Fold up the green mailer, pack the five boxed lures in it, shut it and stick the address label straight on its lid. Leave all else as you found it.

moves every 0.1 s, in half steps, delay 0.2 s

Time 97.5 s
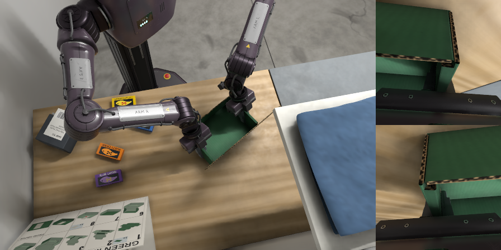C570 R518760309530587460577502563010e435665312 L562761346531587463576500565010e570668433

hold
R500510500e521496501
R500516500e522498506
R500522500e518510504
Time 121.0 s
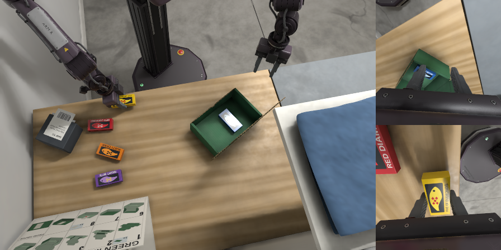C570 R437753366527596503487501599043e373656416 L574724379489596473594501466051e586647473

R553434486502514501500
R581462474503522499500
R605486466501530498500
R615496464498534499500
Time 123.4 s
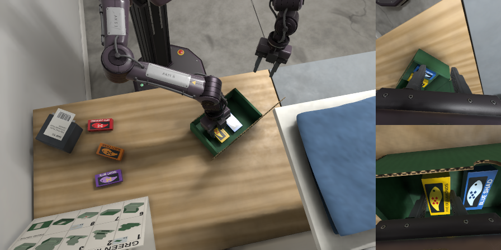C570 R533762333517596479577500564043e451674360 L574724379489596473594501466051e586647473

hold
hold
R499498502500500500527
hold
hold
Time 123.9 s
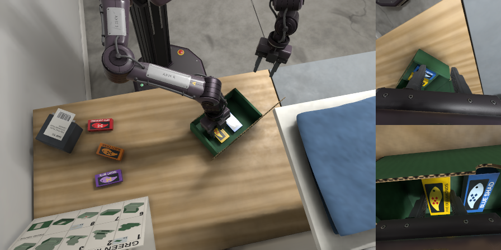C570 R533762333517596479577500564043e451674360 L574724379489596473594501466051e586647473

hold
hold
hold
hold
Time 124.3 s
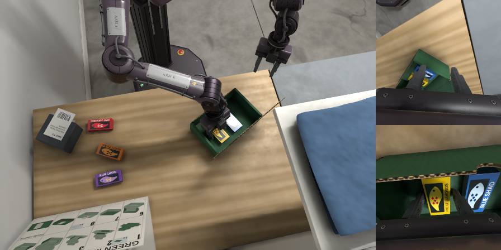C570 R533762333517596479577500564066e451674360 L574724379489596473594501466051e586647473

hold
R498488504
R500468504
R501438503
R498404504
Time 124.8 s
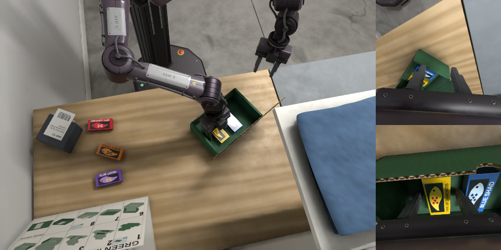C570 R533760333517596479577500564070e450673360 L574724379489596473594501466051e586647473

R480398499500498500500
R451422496500492500500
R419456488500486500500
R393480482500482500500
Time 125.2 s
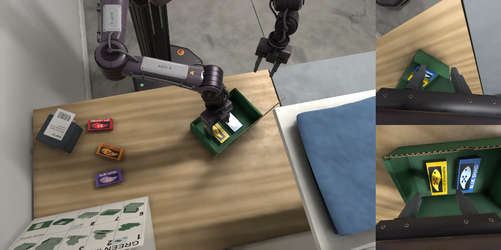C570 R530741332518596479576500565070e443666359 L574724379489596473594501466051e586647473

R379496480502480501500
R376500481502480501500
R379498480500480500500
R381498481499480502500
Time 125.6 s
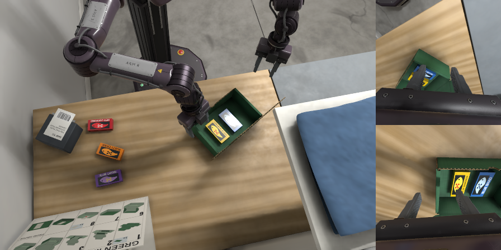C570 R506738328521596482566500575070e419666364 L574724379489596473594501466051e586647473

R381500481499480502500
R379500480500480500500
R379498480500480500500
R380496478500480500500
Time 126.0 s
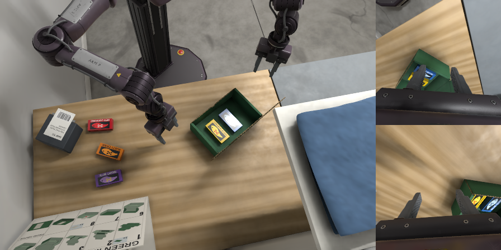C570 R479738323523596485554500584070e399666375 L574724379489596473594501466051e586647473

R379496480500480500500
R378498482499480502500
R382500482499480502500e477506525 Le496500494
R391502483500482500500
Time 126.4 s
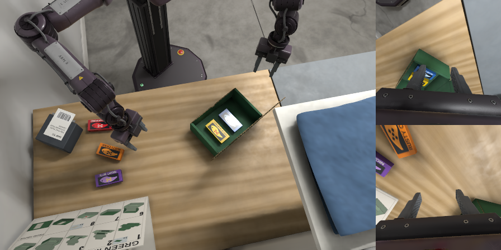C570 R452737318526596489540500592070e388665386 L574724379489596473594501466051e586647473

R412514485500486500500
R439534493499490502500
R470532497499494502500
R488514501
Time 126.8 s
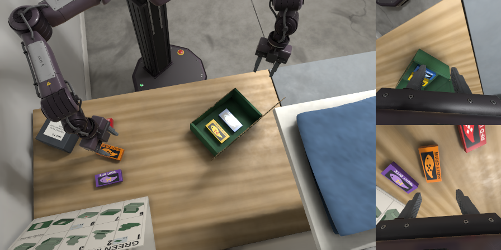C570 R430740314527596492528500596070e386666389 L574724379489596473594501466051e586647473

hold
hold
hold
R499506502
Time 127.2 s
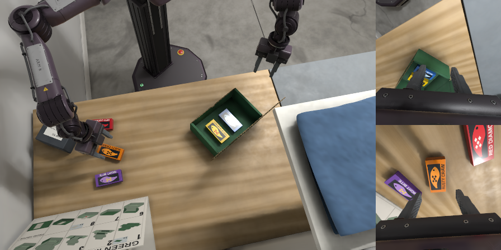C570 R427744314526596493527500596070e386666389 L574724379489596473594501466051e586647473

R499516502
R499532502
R498544499500502500500
R496552498
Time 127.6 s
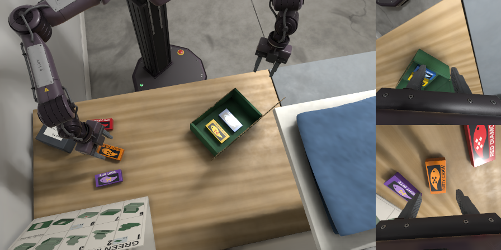C570 R427747314526596493527500596070e386666388 L574724379489596473594501466051e586647473

R497556501
R499548502
R499534502
R500516504
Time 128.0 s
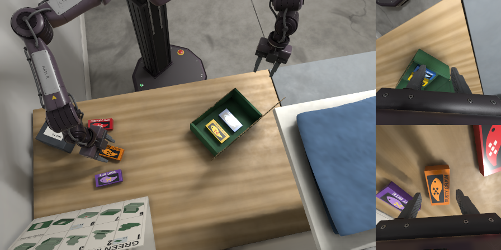C570 R427759313526596493527500596070e388666386 L574724379489596473594501466051e586647473

R500504504
hold
hold
R499496502500500500464
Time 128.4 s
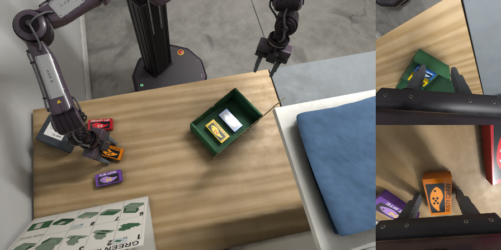C570 R427763313526596493528500596070e389666385 L574724379489596473594501466051e586647473

hold
hold
R501498503
hold
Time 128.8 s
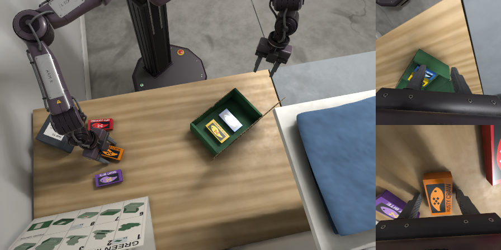C570 R427763313526596493528500596062e389666385 L574724379489596473594501466051e586647473

hold
R500492504
R500464504
R501432503
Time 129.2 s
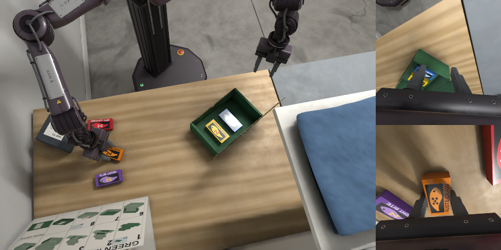C570 R427762313526596493528500596043e389666385 L574724379489596473594501466051e586647473

R505406503498502499500
R514400507
R542420514500506500500
R572450521502510501500
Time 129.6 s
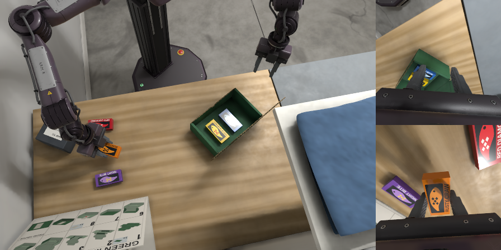C570 R428744313526596491529501596043e386665389 L574724379489596473594501466051e586647473

R598476527502512501500
R612494531500514500500
R616498535500516500500
R613498536500516500500
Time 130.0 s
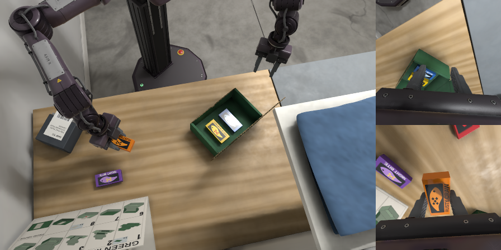C570 R448738318525596490538500593043e388665386 L574724379489596473594501466051e586647473

R614498534499516497500
R617498534499518497500
R617496534500518500500
R617496534500516500500e577496446 Le496502494
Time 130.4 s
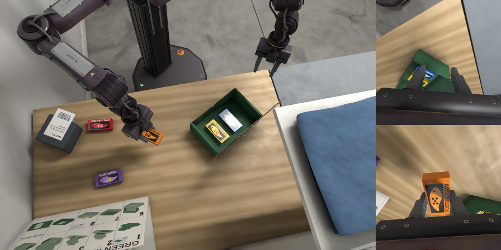C570 R474738325524596486549500587043e397666377 L574724379489596473594501466051e586647473

R614496534500516500500
R614494534498516499500
R613500536500516500500
R616498535501516498500
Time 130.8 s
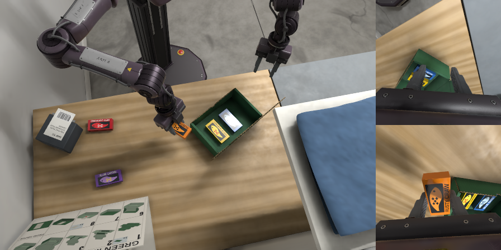C570 R500737332521596483560501580043e415665366 L574724379489596473594501466051e586647473

R616498535501516498500e618496472
R614498534500516500500e623480483
R612498534498516499500e625478493
R608500534498516499500
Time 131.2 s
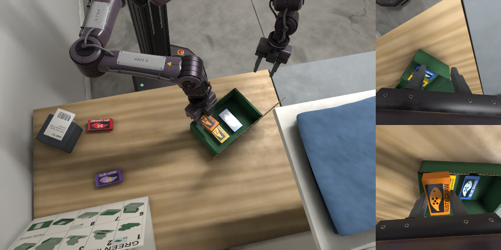C570 R526738339519596482570500572043e440663360 L574724379489596473594501466051e586646473

R588516529498514499500
R564536519500510500500
R531560510
R507572503
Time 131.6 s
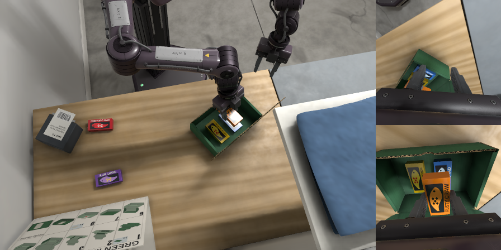C570 R546742345517596479577501564043e461664361 L574724380489596473594501466051e586646473

R497562501499500497500
R497542501
R498520504
hold
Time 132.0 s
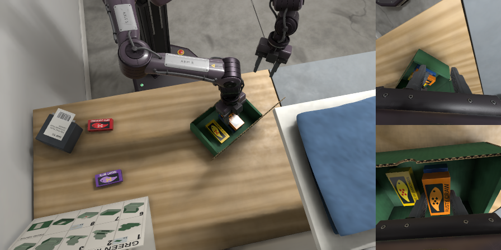C570 R547755344517596479577500563043e463671362 L574724379489596473594501466051e586646473

hold
hold
R499498502500500500527
hold
hold
